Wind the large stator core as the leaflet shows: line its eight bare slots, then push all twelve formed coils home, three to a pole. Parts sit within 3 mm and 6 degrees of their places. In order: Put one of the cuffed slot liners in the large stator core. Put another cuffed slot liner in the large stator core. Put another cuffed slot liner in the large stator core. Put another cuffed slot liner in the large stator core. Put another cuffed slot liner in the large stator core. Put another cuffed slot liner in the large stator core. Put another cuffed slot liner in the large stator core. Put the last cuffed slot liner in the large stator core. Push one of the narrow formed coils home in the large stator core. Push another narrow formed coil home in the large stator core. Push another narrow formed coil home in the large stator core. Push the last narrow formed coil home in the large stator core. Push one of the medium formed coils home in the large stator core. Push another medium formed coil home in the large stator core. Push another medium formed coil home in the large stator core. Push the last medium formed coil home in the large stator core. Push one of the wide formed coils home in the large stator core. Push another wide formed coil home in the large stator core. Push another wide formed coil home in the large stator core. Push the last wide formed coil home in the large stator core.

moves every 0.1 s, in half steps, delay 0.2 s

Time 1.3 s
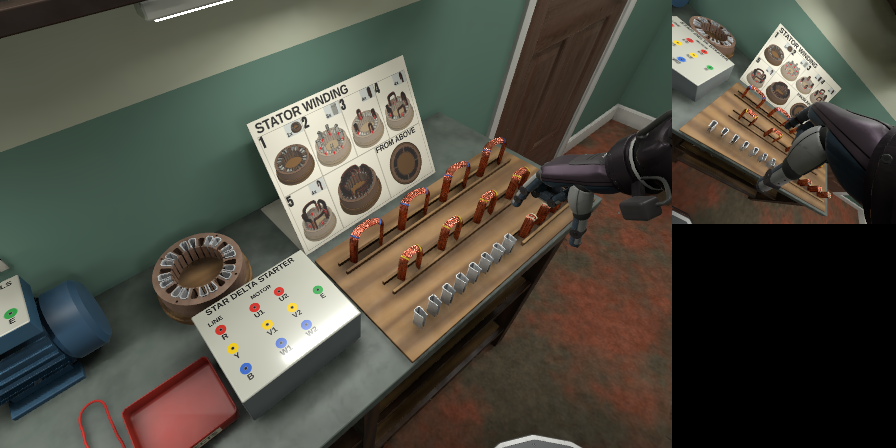C548 R565595336500600499446501584046t513499606i513579607m505537562r491534556l482533550e632525348

R471578532502494501500t500498498i500502498r500500501
R470578534502494501500t500503498i500498498r500500501l500500501
R471576532t500505500i500495500m500500499
R475578529500496500500t501518499i501482499m500500497r500500498l500500498e475570529
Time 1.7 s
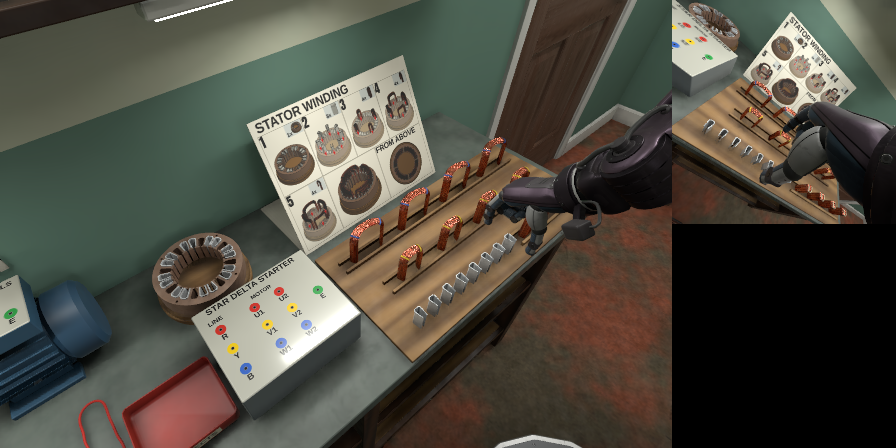C548 R560611343500600499443501582042t513501605i513576606m505536562r492534556l483533550e625531351

R477582526t500504500i500495500m500500501r500500499l500500501e483588536
R482584522502498501500t499502500i499497500m500500501r500500501l500500501
R488582516t499498500i499499500r500500501l500500501
R490568508t500506499i500491499m500500499r500500499l500500499e491566515
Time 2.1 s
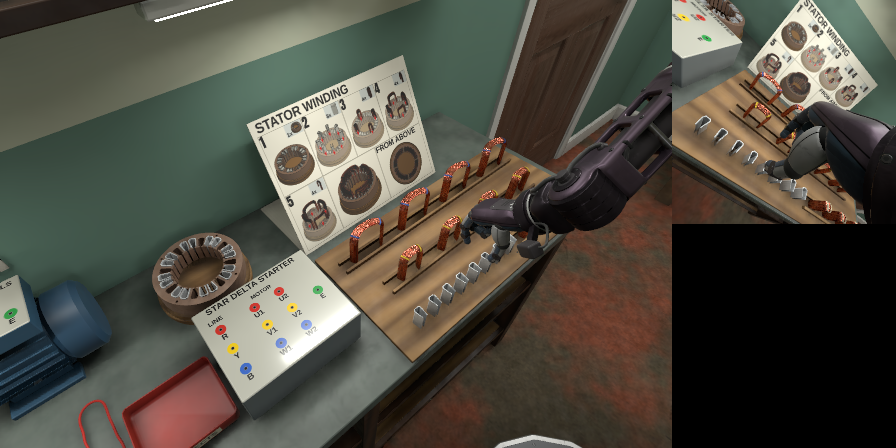C548 R555628350501600499441502581024t513513605i513564605m505536562r492534555l482533550e620546357

R493550503t500504499i500495499m500501500r500500499l500500499
R497528501t500501500i500502500m500500501r500500501
R500510500m500500501r500500501l500500501
hold
